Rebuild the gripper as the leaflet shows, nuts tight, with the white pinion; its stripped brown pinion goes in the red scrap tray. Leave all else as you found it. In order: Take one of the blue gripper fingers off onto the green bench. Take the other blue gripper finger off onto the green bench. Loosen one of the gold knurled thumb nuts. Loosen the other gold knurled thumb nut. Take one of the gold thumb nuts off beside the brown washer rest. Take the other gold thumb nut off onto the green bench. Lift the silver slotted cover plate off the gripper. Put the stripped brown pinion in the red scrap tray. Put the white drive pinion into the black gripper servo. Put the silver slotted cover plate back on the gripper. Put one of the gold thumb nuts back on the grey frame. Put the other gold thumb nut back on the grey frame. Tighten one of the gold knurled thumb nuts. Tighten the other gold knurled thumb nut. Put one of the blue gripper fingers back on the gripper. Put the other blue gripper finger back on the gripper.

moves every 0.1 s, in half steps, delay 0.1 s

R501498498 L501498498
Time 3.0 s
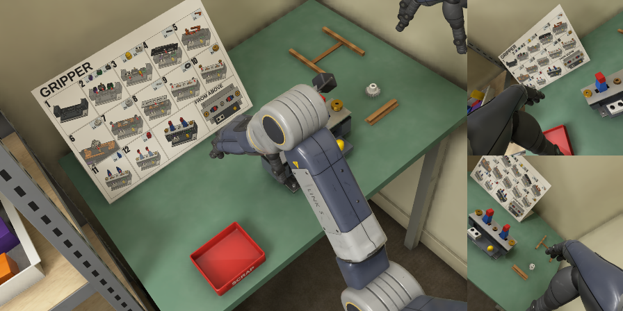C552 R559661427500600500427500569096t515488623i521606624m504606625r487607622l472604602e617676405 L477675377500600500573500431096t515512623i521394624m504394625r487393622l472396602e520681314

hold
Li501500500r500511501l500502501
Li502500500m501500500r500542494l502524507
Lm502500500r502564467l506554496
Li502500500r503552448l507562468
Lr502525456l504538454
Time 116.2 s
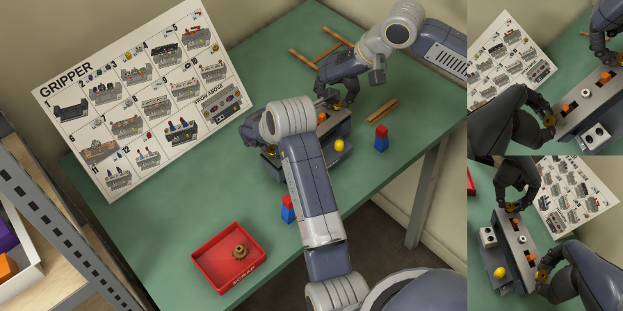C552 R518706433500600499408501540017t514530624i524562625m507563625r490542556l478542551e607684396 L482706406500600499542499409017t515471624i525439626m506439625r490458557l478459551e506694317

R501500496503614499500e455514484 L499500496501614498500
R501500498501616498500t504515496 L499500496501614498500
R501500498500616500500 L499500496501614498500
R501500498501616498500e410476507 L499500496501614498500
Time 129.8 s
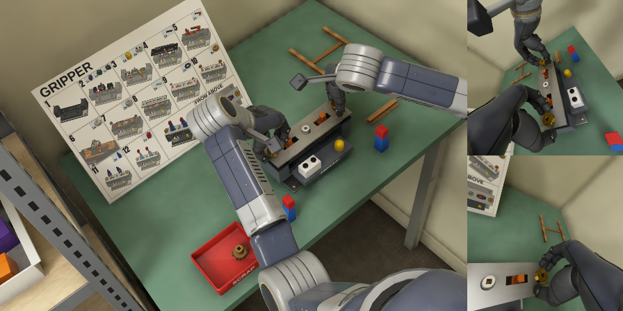C552 R518707433501600500482500598032t515523625i524570626m507570625r491540561l478539555e592685395 L482706406500600500449500414033t515477624i524429625m506428625r490460561l479461555e490685322

R501498498499384502500r500500502l501500502 L502498501500386500500i500501500r500500502l500500502
R500498500499390502500r500500502 L502498501500390500500m500501500r500500502
R500498500499394502500e535470528 L503500499499394502500r500500502l500500502
R498498499499394502500r499500502l500500502 L503500499499396502500r500500502l500500502
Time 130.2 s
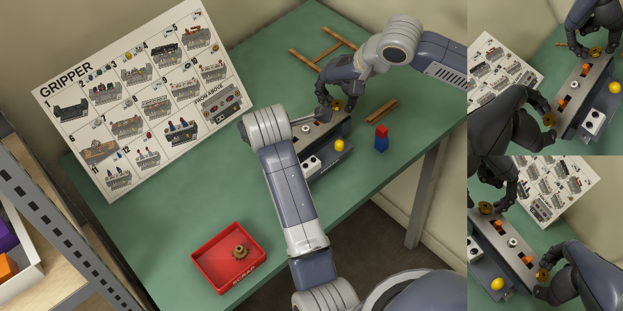C552 R519707433501600500413501550032t515523625i524570626m507570625r491540564l479539557e608685396 L482706406501600500532500405032t515477624i524430625m506429626r490460563l478460557e501694315

R500498500499396502500 L502498501500396500500r500500502
R500496500497394501500l500500502 L500498500498394499500r500500502
R498496499498392499500t500502500i500498500m500499500 L501498498497392501500t500501501i500501500m500501500
R499496497499388502500t500506500i500494500m500495500 L501498498497388501500t500496501i500505500m500506500
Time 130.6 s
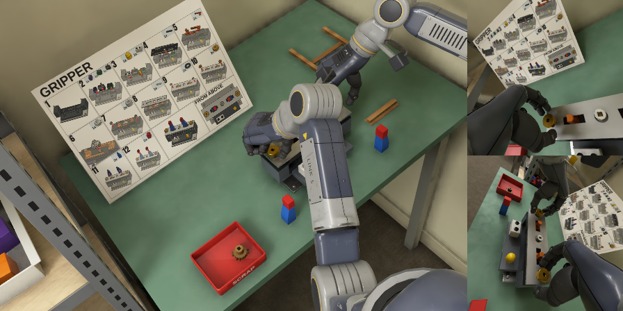C552 R519707434501600500404501471032t515523625i524570626m507570625r490540566l479539559e607675404 L482706406501600501590499457032t515477624i524430625m506430626r490460566l478461559e508692322

R499496497499386502500 L501498498498386499500t500496500
R497494497499416502500t500506500i500494500m500494500 L503496497497416501500t500494500i500505500m500506500
R497494495499464502500t500505500i500494500m500500499 L503494497497464501500t500499500i500505500m500506500
Rt499501500i500498500m500499500 Li500505500m500506500
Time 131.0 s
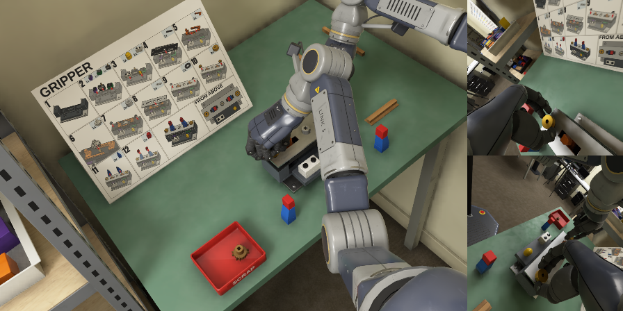C552 R518707434500600500445500417021t516528625i524564626m507564626r490540566l479539559e590662411 L482706406500600500597500525023t515474625i524435625m506436626r490460566l478460559e513679337

Rt500507498i499496499m500497499l500500499 L501498496500500500500i500505500m500501500
Rt501514495i498494497m499493498r500500497l500500497 Li500505500m500500499
Rt502519494i498492497m499492497l501500497 Lt500493499i499502499m500505498
Rr500500497 Lt501487497i499505498m500508497r500500497l501500498
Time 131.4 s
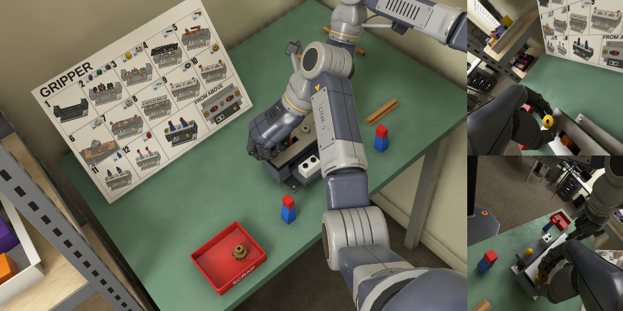C552 R518707434500600500445500416018t515530624i524563625m506564625r490540564l479539558e589661411 L482706406500600500596500526021t515474625i524439626m506437626r490460566l478460559e514678338

Ri499491497m500492497r500500497l501501498 Lt501482495i498507497m500510496
R497496495l501500498 L501498496t501487497i499506498m500508497r500500497l501499497
Rr500500497l500500498 Lt501488497r500500497
Rt502518494r500501497l500500498 Lm499508497r500500497l500500498
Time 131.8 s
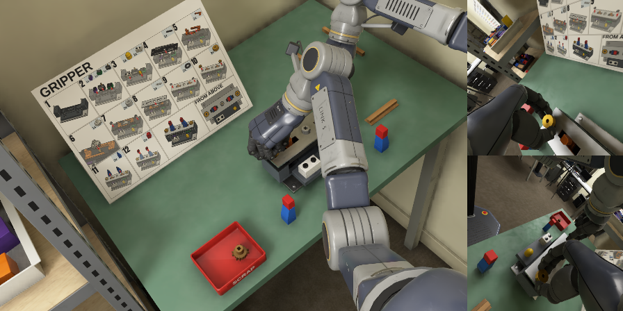C552 R518707434500600500445500416017t515530624i524562625m506563625r490540561l479540555e589661411 L482706406500600500597500526018t515472624i524439625m507438626r490460563l479460556e514678338

Lr500500497l500500498
Ri498492498r500501497l500501498
Lt500487496m500509496r500500497l500499498
Re487504496 Lt500489497m500508497l500499498
Rr500501499l500501499e478516489 Lr500499498l500499498
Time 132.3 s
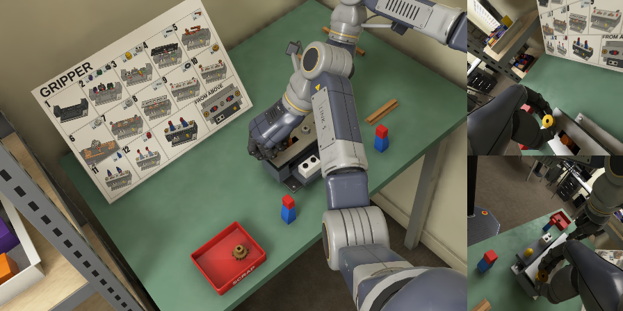C552 R518707434500600500445500416017t515530624i524562625m506563625r490541557l478540552e589661411 L482706406500600500597500526018t515472624i524439625m506439626r490460559l479459554e514678338

Re476520484 Lt500488497l500499498
Re474518483 Lt500486496i499507498m499509496r499499499
Rr500502499l500501499e472518483 Lt500489497i499506498m499508497r499499499
Re470516482
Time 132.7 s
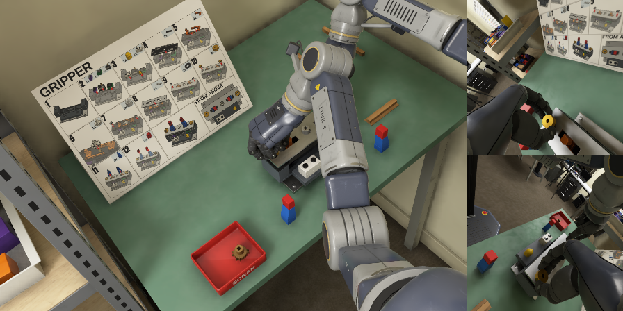C552 R518707434500600500445499416017t515530624i524562626m506563625r490541557l478541551e585666408 L482706406500600500597500526018t515472624i524439625m506439626r490459557l478458551e514678338

Re470514482 Lr500498499
Re470510482 Lt500487496i499507498m500509496
Re469508484 Lt500489497i499506498m500508497
Re471504485 Lt500488497
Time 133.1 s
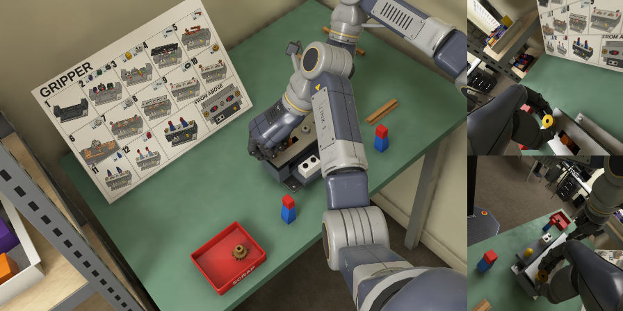C552 R518707434499600500445499416017t515530624i524562626m506563625r490543556l478542551e580670404 L482706406500600500597500526018t515472624i524439625m506439626r490458556l478458551e514678338

Lt500489497
hold
hold
R499498496503548499500 L501498498500548500500
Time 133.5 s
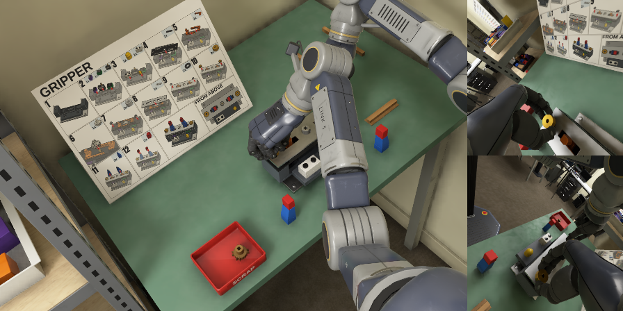C552 R518707434500600500445499416017t515530624i524562626m506563625r490543556l478542551e577671401 L482706406500600500597500526018t515472624i524439625m506439626r490457556l478458551e514678338

R499498496501598498500 L501498498500598500500t500487496m500509496
R499496496500614500500 L501498496501614498500t501485496i499506498
R499498496500616500500 L501498496500616500500t501483495i499508497m500510495
R499498497502616501500 L501498496502616501500t500484495
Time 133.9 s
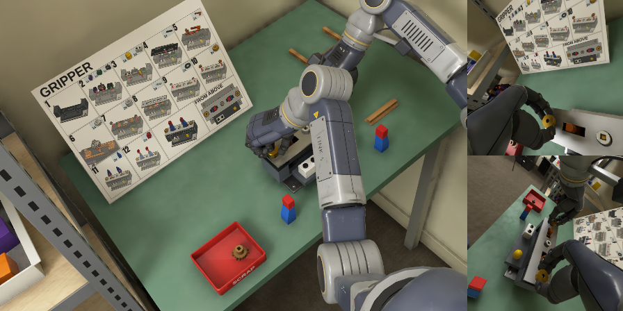C552 R518707433501600500408501460017t515530624i523562625m506563625r490543556l478542551e584684392 L482706406501600500595499468018t515472624i524439625m506439626r490457556l478458551e510689326

R499498497502616501500 L501498496503616499500
R499498496500616500500 L501500496501616498500i498508498
R499498496500616500500 L501500496500614500500
R501498498503616499500 L499500496500614500500
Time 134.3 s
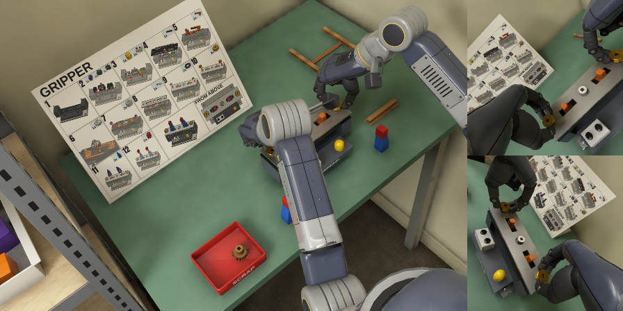C552 R518707433500600499411501546017t515530624i523562625m506563625r490543556l478542551e587696376 L482706406500600499535499406017t515471624i525438625m506439626r490457556l478458551e503694316

R501498498503616499500 L499500496501616498500
R501498498501616498500 L499500496501616498500
R501498498501614498500 L499500496501614498500
R501498498501610498500 L499498497499610497500
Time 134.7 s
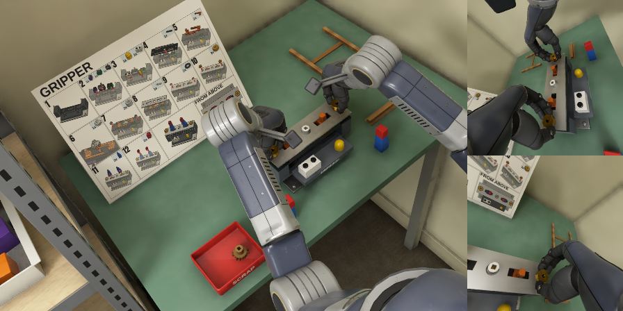C552 R518707433499600499480501598017t515530624i524562626m506563625r490543556l478542551e580696372 L482706407499600500450500414017t515471624i524438625m506439625r490457556l478458551e492687321

R501498498501604498500t502516495 L497498497498602499500t500486496m499510496
R501498496501572498500t501507498i500496499m500497499 L497498495500570500500t500494499i499503499m500504499
R501498496501530498500t500499500i500501500m500501500 L499498496498530499500t500501500i500500499m500499500
Rt500498500i500502500m500502500 L499498496498508499500t499502500i500499500m500498500
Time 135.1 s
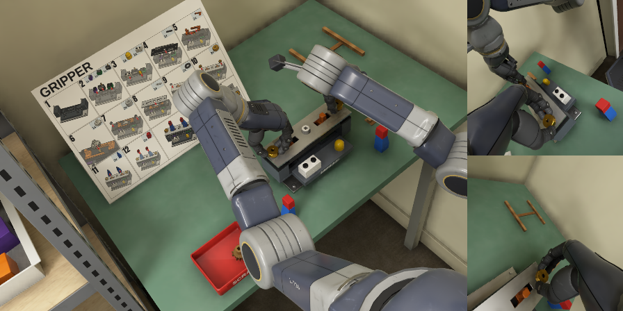C552 R518707433499600500550500587018t514530624i524562626m506563625r490543556l478542551e567688374 L482706407500600501405500468018t516471624i524438626m506439625r490457556l478458551e484671332

R501498496501498498500t500497500i499503500m500503500 L499498496500498500500t499503500i500498500m500497500
R501498496500468500500t500496500i499504500m500503500 L499498496500468500500t499504500i500497500m500496500
R501500498500430500500t500495500i500506500m500505500r500499502l500499501 L499500496498430499500t500504500i500493500m500493500r500502502l500501501
R503498499500406500500t501497500m500505500r500498506l501497503 L501500496498406499500t500502500i499493499m500494499r500501504l501502505
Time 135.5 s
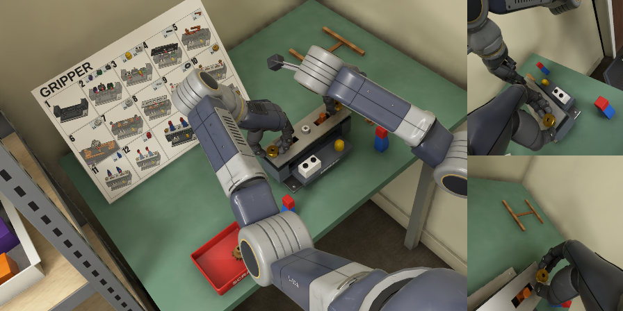C552 R518707433500600500543500590025t514527624i523566626m506567625r490543556l478542551e568689373 L482706406500600501408500462024t515474624i524435626m506435626r490457556l478458551e484673331

R503498497500394500500t501498500m500503500r500499504l501498506 L503498499500394500500l500501504
R503500499500388500500r500497504l501499504 L503498499500388500500i500499500m500499500r500501506l501502504
R502500501500386500500m500499500r500498504l500500502 L503498499500384500500l501502503
R502498501499384502500i500499500l500500502 L503500499500384500500r500501505l501501504
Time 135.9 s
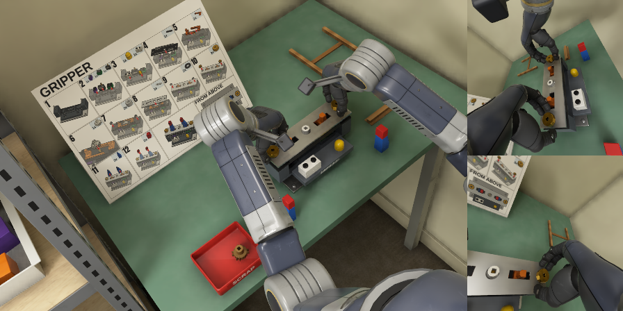C552 R518707433501600500466500594032t515524624i524571626m506571625r490541561l479540556e582697371 L482706406500600500462500408033t515477624i524428625m506429625r490459561l478460555e493689319

R502498501499384502500 L503500499500386500500i500501500r500500502l500500502
R502498501499386502500r500500502 L502498501499386502500r500500502l500500501
R500498500499386502500l500500502 L502498501499386502500l500500501
R500498500499384502500r500501501 L502498501499384502500
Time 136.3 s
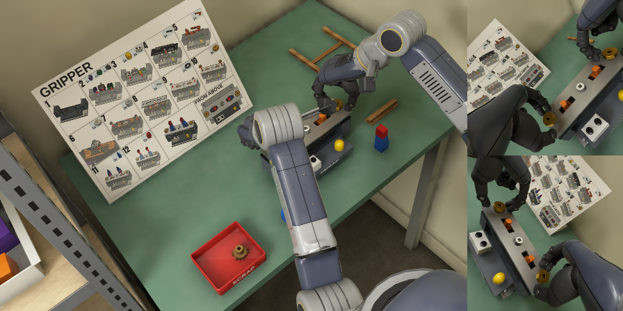C552 R518707433501600500406501534032t515523624i524570626m506570625r490539564l478540557e586695378 L482706406501600500548500412032t515477624i524429625m506429625r490460565l479461559e503694316

R503498499498384499500r500501501 L502498501497384501500
R503496499498384499500t500504500i500494500m500495500l501499501 L502498501497384501500t500496500i500505500m500505500
R501496498497384501500 L502498501497384501500
R501496498497404501500t500504500i500493499m500495500 L503496497497404501500i500505500m500506500
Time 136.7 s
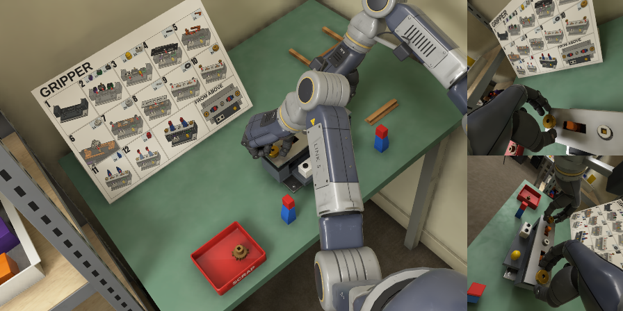C552 R518707433501600501415501448030t515524624i524569626m506569625r490540566l478539559e582682394 L482706406501600501598500482030t515476624i524430625m506430626r490460566l479461560e510687328

R501496496500450500500t500504500i500493499m500495500 L504496495499448502500t500501500i500505500m500506500
R501496496502486501500t500504500i500496500m500495500 Li500505500m500505500
Rt500499500i499500500m500495500 Li500505500m500506500
Rt500503499i499498499m500499499 Li500505500m500500499
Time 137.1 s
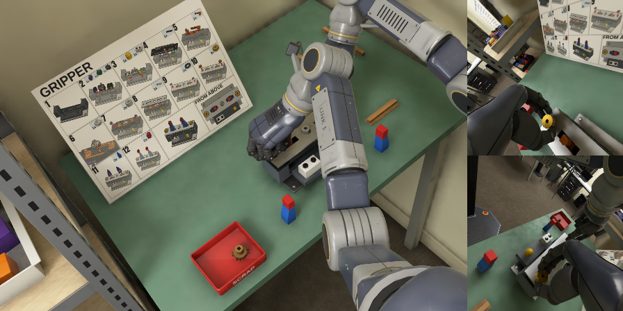C552 R518707433500600500446500416020t515527625i524562626m506563626r490540566l479539560e577671401 L482706406499600501596500527023t515475624i524437625m506437626r490460566l479461560e514679338

R501498498500518500500t501510498i499495498m500497498r500500498l500501498 L500498500499518497500t500495499i499502499m500503498
R501500498500564500500t501514496i499493498m500495497r500500497l500500497 L500500500499564497500t501489498i498505498m500505497r500500498l500499498
R499498496500602500500t501513497l501500497 L503500499500602500500t501487497i498505497m500507497r500500497l501500497
R501498496500614500500t501513497i499492498m500494498r500500497l501500497 L502498494502614501500i499505498m500506498l501500497
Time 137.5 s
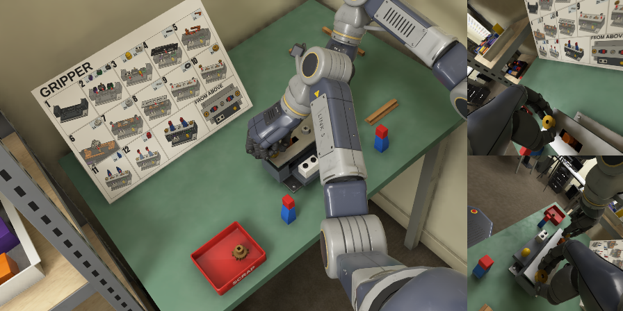C552 R518707434500600500429500430018t515529624i524562625m506562625r490540564l479539558e580677398 L482706406501600500600499505020t515474624i524439625m506439625r490460566l479461559e512683334

R499498496500614500500t502514496m500493497r500500497 L501498496502616501500t500488497i499507498m500507497r500500497l501500497
R499498496500616500500t503516495i499491497m499492497l500500498 L501500496500616500500t499487497i499508498m500508497r500500497
R501500496500616500500t504517495r500500497l500500498 L501500496500614500500i499509498l500500498
R501498496502616501500l500500498 L501500496500614500500t498487496i499509497r500500497l500500498
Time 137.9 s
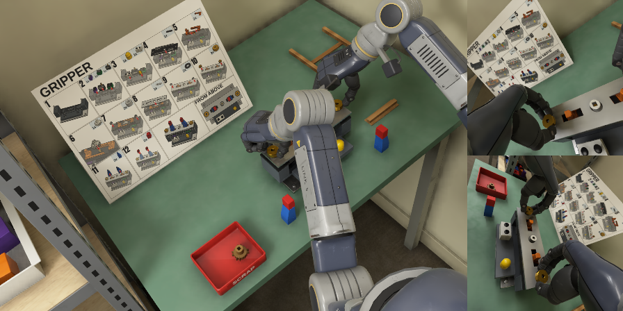C552 R518707433500600500401500511018t514529624i524561625m506563625r491540561l479539555e587692382 L482706406500600500567500426018t517472624i524438625m506439625r490460562l479461555e506693318

R499498496503614499500r499500497l500501498 L499500496501616498500m499509497l500500498
R499500496501614498500 L499500496501616498500
R499500496501616498500 L499500496501616498500t498487496r500499498l500499498
R499500497501616498500t503515496i498490497m500491497r500501499l500501499 L499500496501616498500
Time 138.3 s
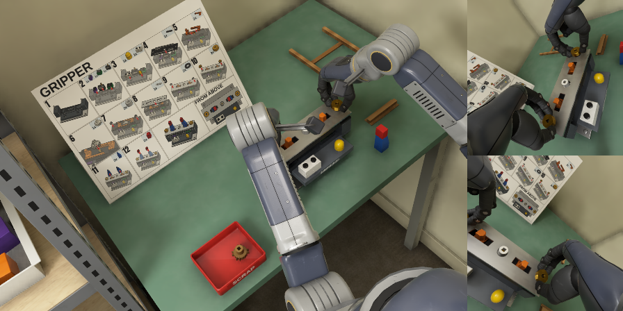C552 R518707433500600499445500584017t515530624i525562625m505563625r490540558l479540553e585697372 L482706407499600500485500401017t516472624i524439625m506439625r490460559l479461553e497692317

R499500497501612498500 L497498495501612498500
R499498496501608498500 L497498495499606497500r499499499l500499499
R499498496501596498500t502512497i498493498m500494498r500501499 L497498497498596499500t498490497i499506498m500506497
R499498496501558498500t500504499i499498499m500498499r499500500 L497498497500560500500t499497499i500502499m500502499r500500499
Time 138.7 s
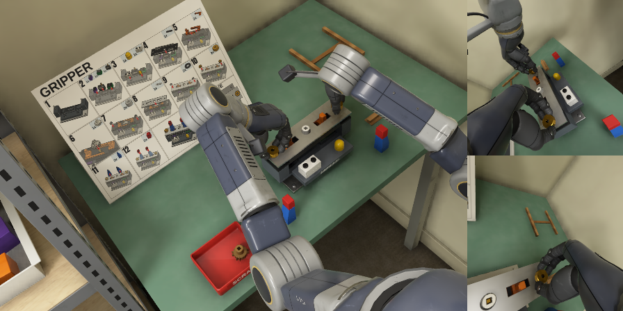C552 R518707433499600500528500596017t515529624i524562625m506562625r490541557l478541552e572692372 L482706406500600500415500447017t516472624i524439625m506439625r490459557l479459552e486677328

R499498496499522497500t500499500i500501500m500501500r500499500 L497498497500522500500t500501500i500499500m500499500r501501501l500501501
R499498496499504497500t500498500i500502500m500502500 L499498496498502499500t500503500i500499500m500498500
R499500496501490498500t500497500i500503500m500503500 L499498496498490499500t500504500i499498500m500497500
R501500496500456500500t500496500i500504500m500504500 L499500496498456499500t500505500i500497500m500496500
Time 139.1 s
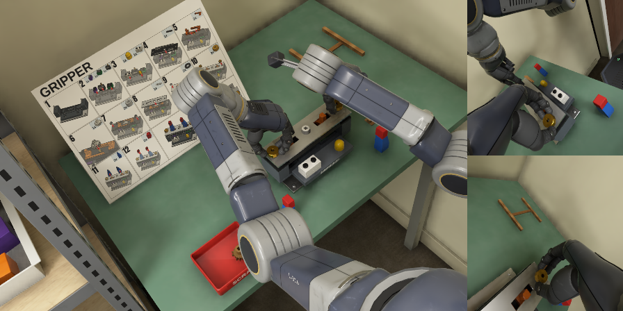C552 R518706433500600500552500585021t515528624i524564626m506564626r490540557l478541552e566688374 L482706407500600501404500471021t516473624i525437625m506437625r491460558l478460552e484670333

R501500498500422500500t500496500i500507500m500506500r500500502l500499504 L501500496498422499500t499503501i499493500m500492500r500501502l501501503
R503498499500402500500i500505500m500506500r500501505l500499503 L501498496500402500500t499501501i499494500r499499505
R503498497500392500500m501503500r500500505 L501498498500392500500m500496500r499499505
R503498499500386500500r500499504l501498503 L503498499500386500500i500499500m501500500r499500503l500500502
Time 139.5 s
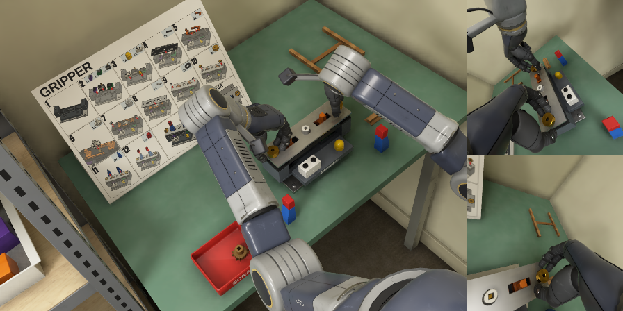C552 R518707433500600500503500600031t515524624i524570626m506570626r490540559l478540554e576694371 L482706406500600500431500427032t515477624i524430625m506430625r491460560l479461554e488683324

R502500501500384500500r500500502l501498503e548512515 L504498499500384500500i500501500r500501503
R502500501499386502500r500500502 L504498501500386500500r500500502l500500502
R502500501499386502500r500500502l500500502 L502498501500386500500r500500502
R500498500499384502500r500500502 L502498501499384502500r500500502l500500502
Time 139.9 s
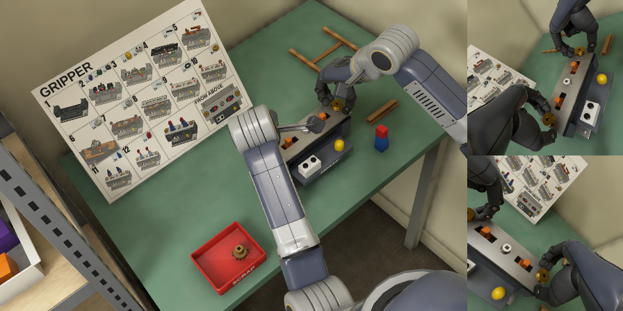C552 R518707433501600500425501566032t515523624i524571626m507571626r490540563l479538557e586697374 L482706406501600500512500401032t515477625i524430625m507429625r490460564l479461557e499694315

R500498500499384502500 L502500501499384502500
R502498501497384501500r500501501l500501501 L502498501499386502500l500500502
R503496499498384499500t500501500i499498500m500498500 L502498501497386501500t500499500i500501500m500501500
R501496498500384500500t500505500i499494500m500494500 L502498501498384499500t500494500i500505500m500505500
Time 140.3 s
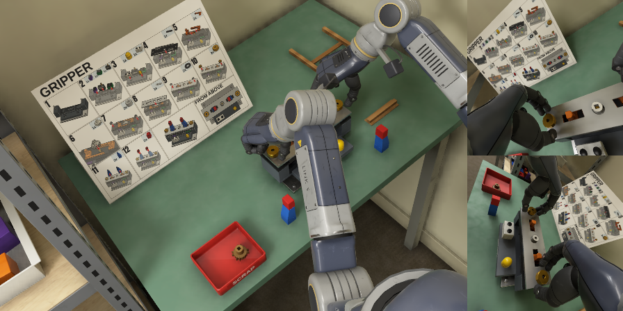C552 R518707433501600501401501483032t515523624i524571626m507571626r490540565l479538559e586689387 L482707406501600501585500447032t515477625i524430625m507430625r490460566l478461559e507692321

R501496498500386500500 L503496499498384499500i500505500
R501496496497416501500t500505500i500494500m500494500 L504496495497416501500t500495500i500505500m500505500
R501496496497464501500t500501500i500494500m500494500 L504496495497464501500t500501500i500505500m500505500
R501496496500492500500t500499500i500494500m500494500 Li500505500m500505500
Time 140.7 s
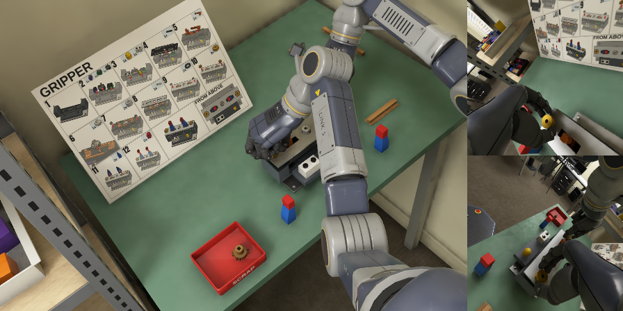C552 R518707434500600500443500418022t515527624i523565626m507565626r490540566l479539559e578672401 L482706406500600501597500523023t515473625i524435625m507434625r490460566l478461559e513680337

Rt500502499i500498499m500498499 Li500506500m500501500
Rt501510498i499497499m500497498r500500499l500500499 L501498498500500500500t500494499i500502499m499502499
R501500498500532500500t502517496i499495498m499495497r500500497l501500497 L501498498500530500500t501487497i499504498m499505498r500499498l501500498
R501500498502580501500t502519495i499493498m499493497 L501500498500578500500t502481495i498507497m499508497r500500497
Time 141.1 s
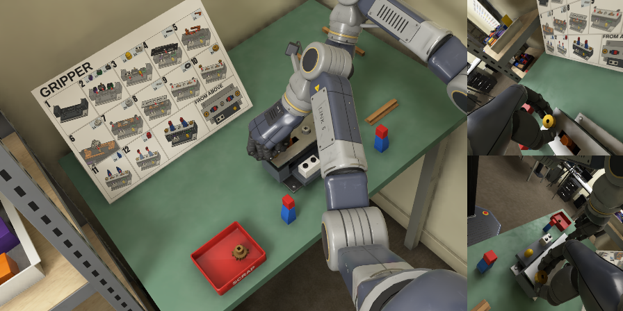C552 R518707433500600500446500416020t515527624i524562626m507562626r490540566l479539559e577671402 L482706406500600500596500526021t515474625i524439626m507437626r490460566l478461560e514678338

R501498496502608501500i499492497r500500497 L501498496500608500500t501485496m500507497l501499497
R499498496500614500500i499491497m500491496l500500498 L499498496500614500500t501488497i499506498m500505498r500500498l501500498
R499498496498586499500t501508498i499496499m500496498l500500499 L499498497502586501500t500495499i500503499m500503499l500500499
R499498496500540500500t501500500i500501500m501500500r500500501l500500501 L499498497502540501500t499501500i500501500m500499500r500500501l500501501
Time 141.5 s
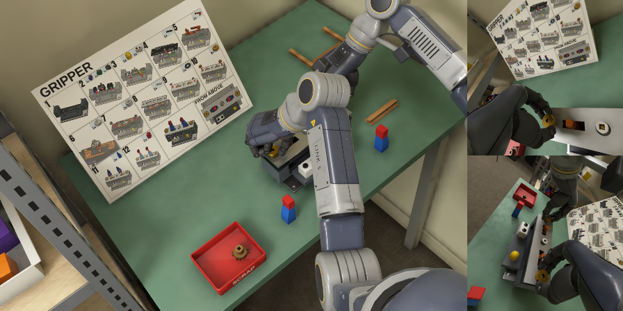C552 R518707433500600500404500473018t514529624i524562625m506563625r490540562l479539556e585687390 L482706406500600499590499456018t516471624i523438625m506438625r490460563l479460557e509691324

Rt502498500i500502500m500501500 Lt499502500i500499500m500498500
Rt502497500i500504500m500503500 L501498498500498500500t498503500i500497500m500497500
R501498498500468500500t502497500i500504500m499504500 L501500498500466500500t499503500i500496500m500496500l500500501
R501500498500420500500i500504500m500504500r500500503l500500503 L499500497501420498500t499502500r500500502l500500502
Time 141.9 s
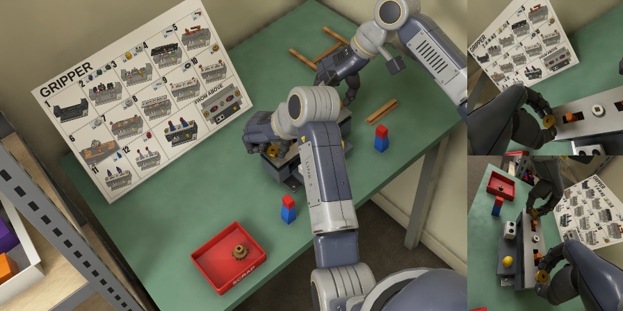C552 R518707433500600500400500490023t515527624i524564625m506565626r490540563l479539557e586690386 L482706406500600500581500441022t516474625i524436625m506436625r490460564l479461558e508692321

R500500500500392500500t500503500i500498500m500498500 L501498498500392500500t500494499i500503499m500502499
R500498500500386500500t500510498i499494499m500493498r500500501l500500501 L500498500500386500500t500487497i499507498m500506498r500499499l500499500
R501496498499416502500t500505500i500496500m500495500r500500501l500500501 L501498498499416502500t500494500i500505500m500505500r500500501l500500501
R501496496499464502500t500501500i500499500m500499500 L502496494499462502500t501496499i500499500m501500500r499500500l501500500
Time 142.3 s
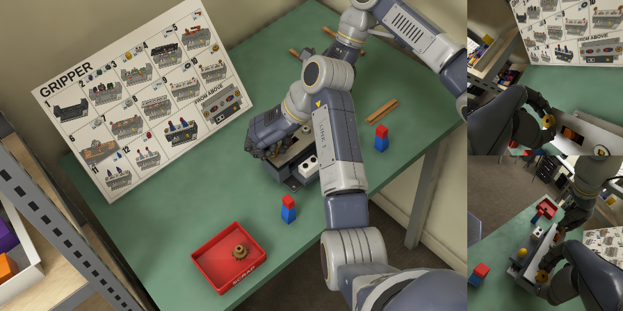C552 R518707434501600500433501426021t515528624i524564625m506564625r491540566l479539559e580675400 L482707406501600501599499510020t514472624i524437625m506436624r490460566l479461559e513682335

Rt499507498i499497499m500498499r500500499l500500499 L500496494t503490498i499502500m500503499r500500499l500500499
Rt500514496i499493498m500494497r500500497l501500497 Lt504483495i499506498m500506497r500500497l501500497
Lr500500497
R499498496501530498500t501522493i499490497m500490496r500500497l501500497 L499498497500530500500t504475490i498512495m499510495r500500497l501499497
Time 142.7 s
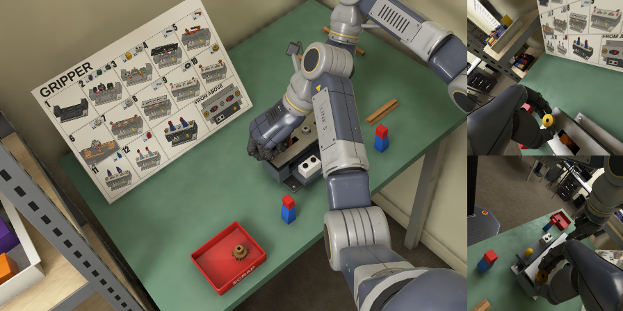C552 R518707434500600500445500416019t516529624i523563625m506563625r491540565l479539558e578671402 L482706406500600500596500526019t514471624i524437625m506437625r490460564l479461558e514679338

R499498496501578498500t502528489i498487495m499487494r500500497 L497498497500580500500t504469487i497515494m499513494r500500497e473552445
R499498496502608501500t503529488m499487494l500500498 L497498497500610500500t504467486i497517494m499515494r500500497l500500498
R499498496502616501500t505531487i497486495m499485493r499500497l500500498 L497498497500616500500m500514494r500500497l500500498
R499498497500618500500t505530487i498487495m500486493l500500498 L497498497503618499500l500500498
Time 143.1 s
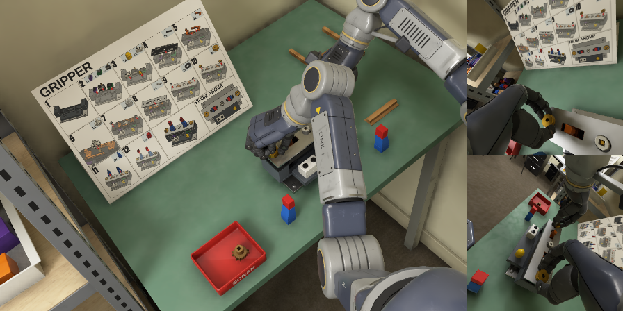C552 R518707433500600500412501453016t514530624i524561625m505563625r491540561l479539555e584683394 L482707406500600500597500476016t516469624i523437625m505439624r490460561l479460555e510688328

R499498497500618500500r500500497l500501498 L499498497503620499500t501469487i498516494m501512495r500499497l500499498
R499498497500616500500t506527489i498488496m500486494l500501498 L499498497502618501500t500471489i498515495m500510496l500499498
R498498499500616500500t507525490i497489496m500486494r500501498 L501498498502618501500t499474490i499514495m500509496
R498496499502586501500t508523491i497490496m499487494l500501499 L501496498502588501500t498477491i499512496m500508496r500499499l500499499
